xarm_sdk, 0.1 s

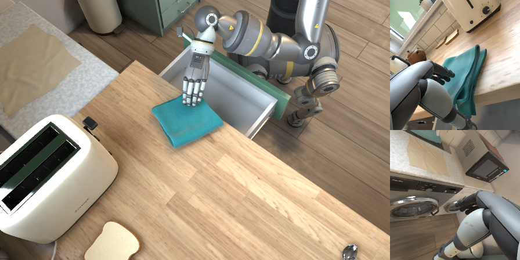R 550 23 1115, 1 0 -100, 100 0 1, 81, tips 13 -10 103, 18 89 104, 3 89 105, -11 90 102, -24 88 86. L 473 472 938, 9 22 -97, -36 -90 -24, 81, tips 13 10 103, 18 -89 104, 3 -89 105, -11 -89 102, -23 -87 86. Camera 481 965 1696, -1 -43 -90, -99 9 -4
right.set_servo_cartesian([550.0, 22.6, 1114.8, 179.7, -0.1, 90.0])
right.set_gripper_position(850)
right.move_thumb(12.5, -10.3, 103.3)
right.move_index(17.7, 89.0, 104.3)
right.move_middle(3.3, 89.5, 105.3)
right.move_ring(-10.5, 89.9, 102.2)
right.move_little(-23.7, 87.8, 85.8)
left.set_servo_cartesian([472.5, 472.4, 937.6, -166.1, 0.2, -21.9])
left.set_gripper_position(850)
left.move_thumb(12.6, 10.1, 103.2)
left.move_index(17.6, -88.7, 104.4)
left.move_middle(3.3, -88.8, 105.0)
left.move_ring(-10.7, -89.3, 102.2)
left.move_little(-23.4, -87.3, 86.0)

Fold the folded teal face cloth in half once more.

right.set_servo_cartesian([550.2, 22.6, 1114.7, 179.7, -0.1, 90.0])
left.set_servo_cartesian([471.5, 469.4, 935.8, -166.2, 0.3, -21.9])
left.move_thumb(12.7, 9.8, 103.3)
left.move_index(17.5, -88.8, 104.4)
left.move_middle(3.3, -89.0, 105.0)
left.move_little(-23.4, -87.4, 86.0)
